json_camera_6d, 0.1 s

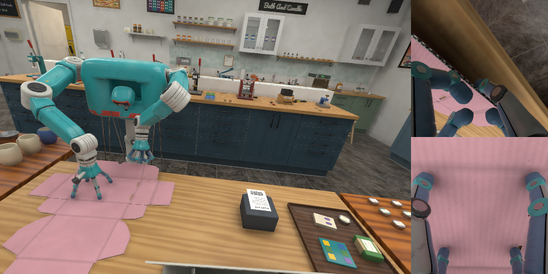R -488 221 797, -9 91 41, -73 -34 60, 126, tips 0 -73 123, 74 0 123, 0 73 123, -73 0 123. L -330 140 929, -8 100 5, -8 -5 100, 6, tips 0 0 124, 19 0 91, 0 -19 91, -19 0 91. Base. Camera 1387, 9 -91 -41
{"right": {"position": [-0.488, 0.221, 0.797], "rotation": [-0.682, 0.242, -0.690, -0.725, -0.344, 0.597], "gripper": 0.126, "thumb": [0.000, -0.073, 0.123], "index": [0.074, 0.000, 0.123], "middle": [0.000, 0.073, 0.123], "ring": [-0.073, 0.000, 0.123]}, "left": {"position": [-0.330, 0.140, 0.929], "rotation": [-0.994, -0.072, -0.079, -0.075, -0.052, 0.996], "gripper": 0.006, "thumb": [0.000, 0.000, 0.124], "index": [0.019, 0.000, 0.091], "middle": [0.000, -0.019, 0.091], "ring": [-0.019, 0.000, 0.091]}, "base": [0.000, 0.000, 0.000]}

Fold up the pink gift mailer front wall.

{"right": {"position": [-0.489, 0.225, 0.802], "rotation": [-0.676, 0.247, -0.695, -0.732, -0.340, 0.591], "gripper": 0.118, "thumb": [0.000, -0.072, 0.123], "index": [0.070, 0.000, 0.125], "middle": [0.000, 0.070, 0.124], "ring": [-0.073, 0.000, 0.123]}, "left": {"position": [-0.331, 0.138, 0.918], "rotation": [-0.994, -0.073, -0.080, -0.076, -0.049, 0.996], "gripper": 0.000, "thumb": [0.000, -0.006, 0.119], "index": [0.019, 0.000, 0.091], "middle": [0.000, -0.020, 0.091], "ring": [-0.019, 0.000, 0.091]}, "base": [0.000, 0.000, 0.000]}
